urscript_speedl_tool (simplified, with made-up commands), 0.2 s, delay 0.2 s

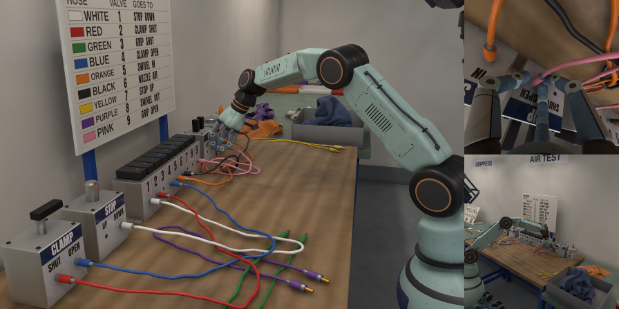R -56 408 1376, -49 87 9, -19 0 -98, 16, tips 0 -30 145, 9 4 147, -5 6 146. Base. Camera 461, 0 30 95, 100 1 0

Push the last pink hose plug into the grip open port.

speedl(in_tool([0.017, 0.115, -0.119, 0.12, -0.01, 0.25]), a=5)
rq_move(199)
set_thumb([0.000, 0.000, 0.000])
set_index([0.005, 0.013, -0.005])
set_middle([0.004, 0.006, -0.002])
set_base([0.000, 0.000, 0.00])
